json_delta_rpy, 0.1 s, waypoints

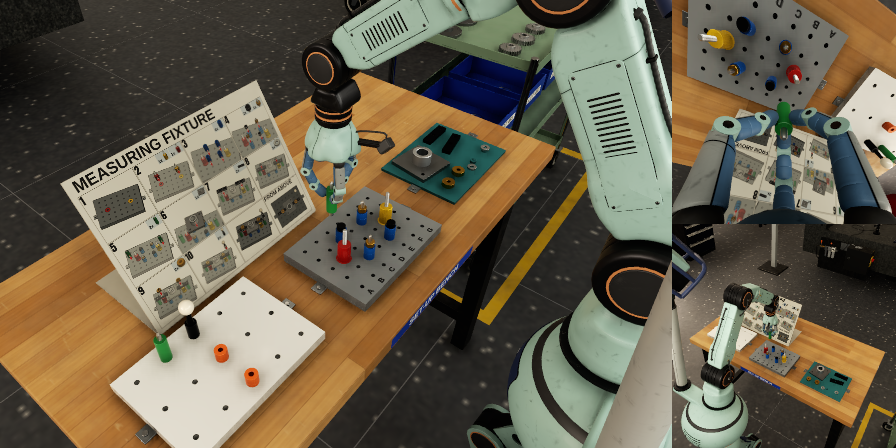R 469 39 1008, 0 1 -100, 9 100 1, 15, tips 0 -16 146, 13 7 146, -13 8 146. Base. Camera 4 610 1619, 45 -57 -69, -78 -63 1

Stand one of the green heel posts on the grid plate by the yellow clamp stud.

{"arm": {"position": {"x": -14.3, "y": -71.4, "z": 9.0}, "rotation": {"roll": -0.1, "pitch": 0.1, "yaw": -1.4}, "grip": 0.01, "thumb": {"thumb_x": 0.0, "thumb_y": 6.9, "thumb_z": -3.4}, "index": {"index_x": -9.7, "index_y": -5.7, "index_z": -5.6}, "middle": {"middle_x": 10.7, "middle_y": -5.8, "middle_z": -5.7}}, "base": {"forward": 0.0, "left": -0.3, "turn_left": 0.0}}
